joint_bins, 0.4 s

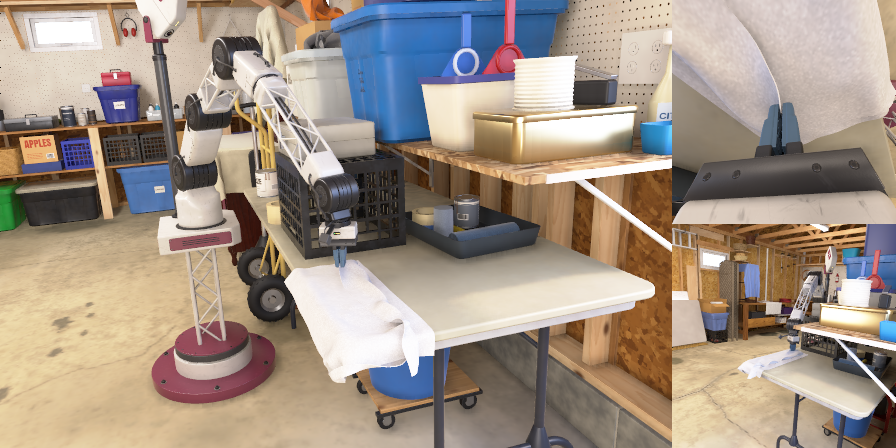R joints 71 42 9 79 1 49 -136, 359 -975 789, 1 0 -100, -91 42 -1, 3. Camera -3 -2274 1270, 25 93 -27, 96 -28 -6

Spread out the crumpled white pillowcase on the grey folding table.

133 121 124 126 126 143 116 10
